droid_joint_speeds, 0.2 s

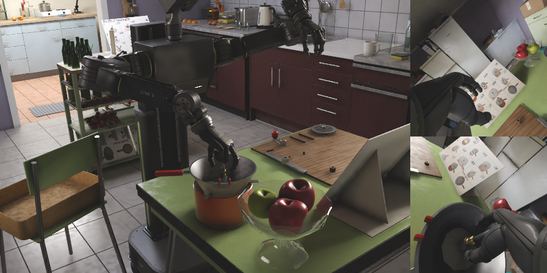R joints 106 45 -117 89 93 -39 15, 619 -190 157, 0 0 -100, 86 50 0, 49, tips 13 8 105, 20 70 106, 5 70 105, -8 34 55, -18 33 49. L joints 115 67 -82 113 80 -73 39, 523 257 399, 25 -5 -97, -95 17 -26, 42, tips 12 -12 104, 20 -66 105, 5 -67 105, -8 -34 55, -18 -33 50. Torso joints 650. Camera 1502 -818 671, -78 51 -37, 56 83 -4

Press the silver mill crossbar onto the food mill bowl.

[0.16, 0.00, 0.19, -0.01, 0.21, -0.30, -0.18, 0.40, 0.000, 0.000, 0.000, 0.000, 0.000, 0.000, 0.000, 0.000, 0.000, 0.000, 0.000, 0.000, 0.000, 0.000, 0.000, 0.00, 0.00, 0.00, 0.00, 0.00, 0.00, 0.00, 0.48, 0.000, 0.000, 0.000, 0.000, 0.000, 0.000, 0.000, 0.000, 0.000, 0.000, 0.000, 0.000, 0.000, 0.000, 0.000, 0.000]
